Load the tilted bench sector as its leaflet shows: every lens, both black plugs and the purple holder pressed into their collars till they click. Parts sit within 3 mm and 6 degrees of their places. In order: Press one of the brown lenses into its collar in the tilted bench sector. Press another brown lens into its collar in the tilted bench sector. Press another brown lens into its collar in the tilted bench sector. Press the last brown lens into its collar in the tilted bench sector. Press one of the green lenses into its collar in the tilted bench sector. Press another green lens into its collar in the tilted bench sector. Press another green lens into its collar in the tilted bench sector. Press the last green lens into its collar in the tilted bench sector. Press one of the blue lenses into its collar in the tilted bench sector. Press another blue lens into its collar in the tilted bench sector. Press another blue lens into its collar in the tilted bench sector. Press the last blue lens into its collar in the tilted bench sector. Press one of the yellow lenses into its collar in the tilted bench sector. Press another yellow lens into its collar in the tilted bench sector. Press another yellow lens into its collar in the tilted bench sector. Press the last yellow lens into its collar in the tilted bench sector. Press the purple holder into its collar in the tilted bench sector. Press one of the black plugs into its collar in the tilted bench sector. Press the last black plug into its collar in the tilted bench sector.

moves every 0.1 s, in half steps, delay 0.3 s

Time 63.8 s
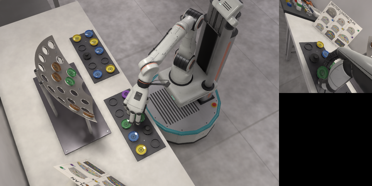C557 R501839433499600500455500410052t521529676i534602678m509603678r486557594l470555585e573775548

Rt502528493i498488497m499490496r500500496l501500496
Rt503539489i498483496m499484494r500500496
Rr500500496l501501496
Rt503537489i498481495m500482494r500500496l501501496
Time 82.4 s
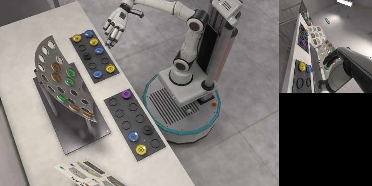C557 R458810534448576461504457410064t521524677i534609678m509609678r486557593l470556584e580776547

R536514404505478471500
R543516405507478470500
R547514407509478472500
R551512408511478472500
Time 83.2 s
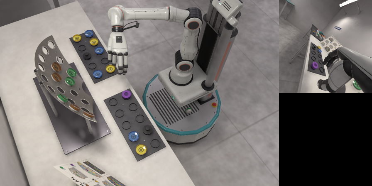C557 R477818495495594465515466407064t521524677i534609678m509609678r486557593l470556584e573775550

R576510420523484478500
R580508421525486479500
R583508427526488483500
R587508430526488485500
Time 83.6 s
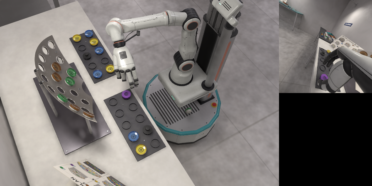C557 R493821477516597483523479405064t521524677i534609678m509609678r486557593l470556584e569776548

R592506433526488487500
R595504437529488491500
R598504443529490493500
R600504446528492497500
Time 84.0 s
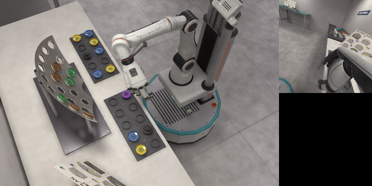C557 R512823462528596506531497405064t521524677i534609678m509609678r486557593l470556584e565776545

R601504452526494500500
R606504455525494502500
R607502461523496506500
R608502465524496508500
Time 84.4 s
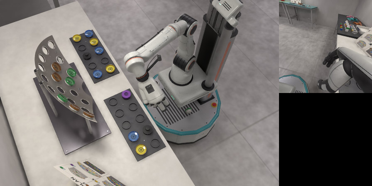C557 R537824450529590534539521410064t521524677i534609678m509609678r486557593l470556584e564777537

R609502471522496510500
R609502475520498511500
R612500481517498513500
R613502485515500514500
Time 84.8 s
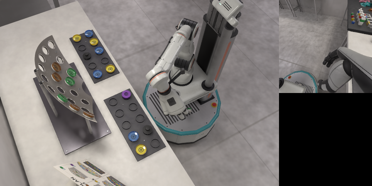C557 R560825443521583552540541418064t521524677i534609678m509609678r486557593l470556584e566778530

R612502491513500516500
R611502497511500516500
R612502503507500517500
R611502505505502517500
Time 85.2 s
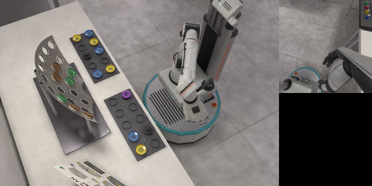C557 R584826440511577562534556425064t521524677i534609678m509609678r486557593l470556584e571779525

R613500511505502517500
R610502516503502516500
R609502522499502516500
R608502526497502517500
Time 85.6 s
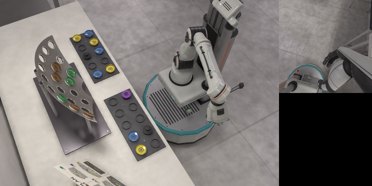C557 R606826440501575566526564427064t521524677i534609678m509609678r486557593l470556584e576780522

R605502531496502515500
R599500534496502513500
R583500532493502509500
R559500526495502507500
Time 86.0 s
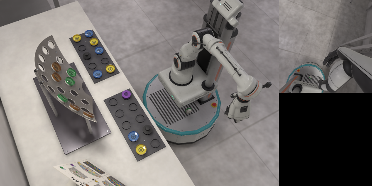C557 R629827445492575566516566427064t521524677i534609678m509609678r486557593l470556584e585781520

R531498517
R509500505
hold
hold
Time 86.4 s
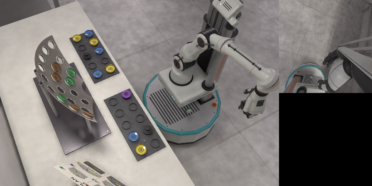C557 R646827452486576563510564424064t521524677i534609678m509609678r486557593l470556584e592783520

hold
hold
hold
R496496503
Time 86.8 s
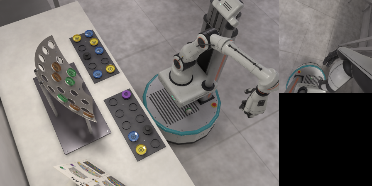C557 R646827451487576563510565424064t521524677i534609678m509609678r486557593l470556584e592783520

hold
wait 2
R501524494503506506500t500494500i500506500m500506500
R504552487508514511500
R506578485513518516500m500504500
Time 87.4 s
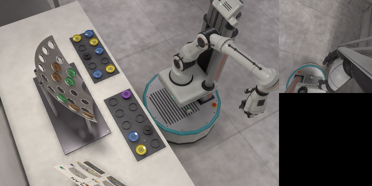C557 R646827452487576563510565424064t521524677i534609678m509609678r486557593l470556584e592783520

R505594483514522520500
R504604485514524522500
R500608488512524522500
R497608492510522523500
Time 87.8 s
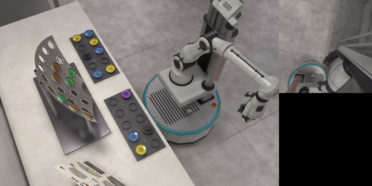C557 R647837449488572569498569428075t521518677i534614678m509615678r486557593l470556584e595785515

R495606495510522525500
R492606499508520525500
R490606504508520525500
R487606508509520527500
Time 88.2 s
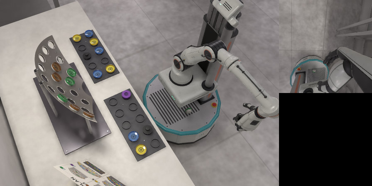C557 R647860447489562578473573438075t521518677i534615678m509615678r486557593l470556584e602792505

R484606511507518527500
R480604516504516526500
R479604518505514528500
R477598522505514528500
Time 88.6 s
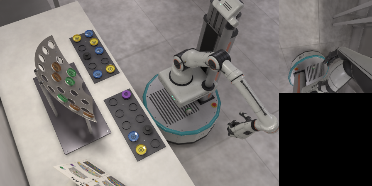C557 R645886448491553584447569451076t521518677i534615678m509615678r486557593l470556584e610804495

R474600527505512528500
R471598531502512526500
R469594534502510526500
R468592538503510528500
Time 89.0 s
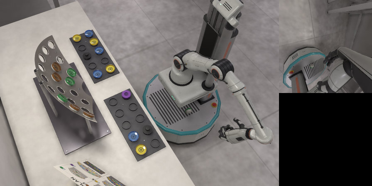C557 R641906452490547587430559460076t521518677i534615678m509615678r486557593l470556584e614812490

R465594543503508528500
R463588545500506526500
R459586548500506526500
R458584552502506526500
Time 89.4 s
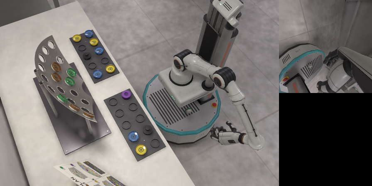C557 R635928459489542590416544469076t521518677i534615678m509615678r486557593l470556584e619824484

R459580554502504526500
R457576556500502524500
R454572561500502524500
R452570565500502522500
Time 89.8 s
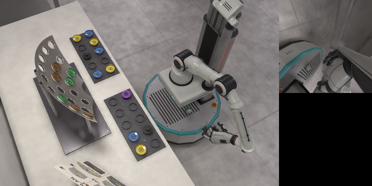C557 R625949471484537592406524474076t521518677i534615678m509615678r486557593l470556584e623840480

R452566565501500520500
R453564569501500520500
R454560573501500518500
R456556575501500516500
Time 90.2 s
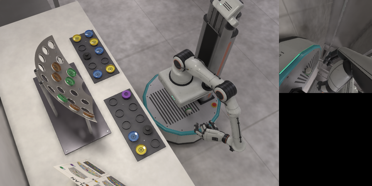C557 R614965485479532592403507476076t521518677i534615678m509615678r486557593l470556584e627852479

R460550572502500512500
R471536558501500506500
R483524542501500504500
R491512520
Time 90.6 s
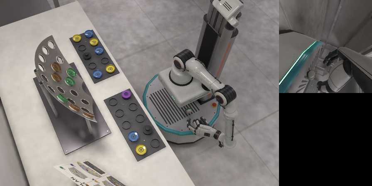C557 R605977499475528593403495476076t521518677i534615678m509615678r486557593l470556584e629861480

hold
hold
R500498500
hold
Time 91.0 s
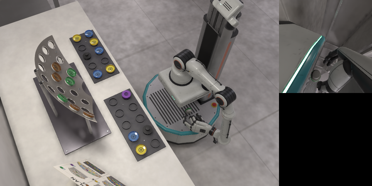C557 R600983508474525593403491476076t521518677i534615678m509615678r486557593l470556584e630866481

R502498500
hold
R500500500
hold
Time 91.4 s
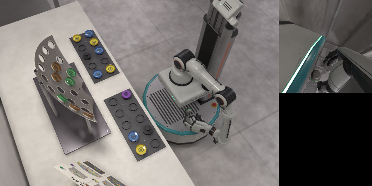C557 R601983508474525593403491476076t521518677i534615678m509615678r486557593l470556584e630866481

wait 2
R496506525
R490514550
R487518555498502500500
R489516544
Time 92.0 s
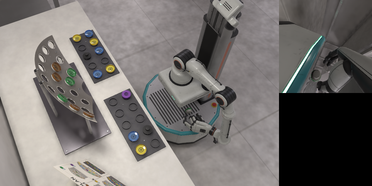C557 R601983508474525593403492476076t521518677i534615678m509615678r486557593l470556584e630866481

R490514536
R491510530
R494506521
R496504515
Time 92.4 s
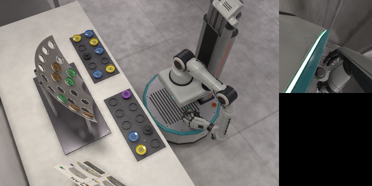C557 R599987520475526593403491476076t521518677i534615678m509615678r486557593l470556584e634868484

hold
hold
Rt500504500i500497500m500497500
R498498502t500506500i500495500m500495500
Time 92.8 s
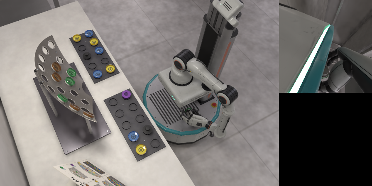C557 R597989524475526593403491477076t521518677i534615678m509615678r486557593l470556584e635868485

Rt500506500i500495500m500495500
Rt500504500i500495500m500495500
R500500500t500504500i500495500m500495500
Rt500504500i500495500m500495500
Rt500504500i500496500m500495500
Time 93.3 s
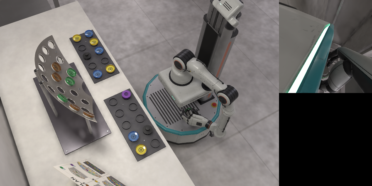C557 R597989524475526593403491477065t521524677i534610678m509609678r486557593l470556584e635868485

Rt500504500i500496500m500495500
Rt500504500i500496500m500495500
Rt500504500i500496500m500495500
Rt500501500i500501500m500499500
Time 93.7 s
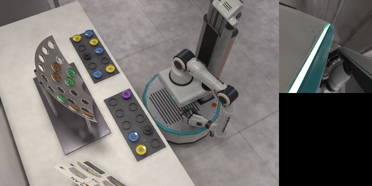C557 R597989524475526593403491477054t522528677i534604678m509603678r486557593l470556584e635868485

Rt501514497i499494499m500494498r500500498l500500498
Rt502529492i498487497m499488495r500500496l500500496
Rt503538488i498481495m499483493r500500496l501500496
Rt503536489m499483494r500500496l501501496
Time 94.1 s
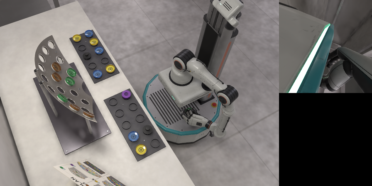C557 R597989524475526593403491477050t522530677i534602678m509600678r486557593l470556584e635868485

Rt503537489i498480495m500481494r500500496l501501496
Rr500501496
Rr500501496l500501497
Rr499501496l500501497
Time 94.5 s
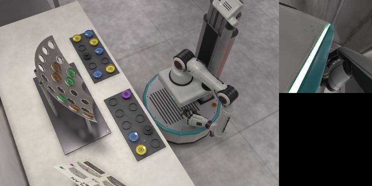C557 R597989524475526593403491477046t522533676i534601678m508599677r486557588l470557579e635868485

hold
Rr499501497l500501497
R500498498
R503486491r500502498l500501498
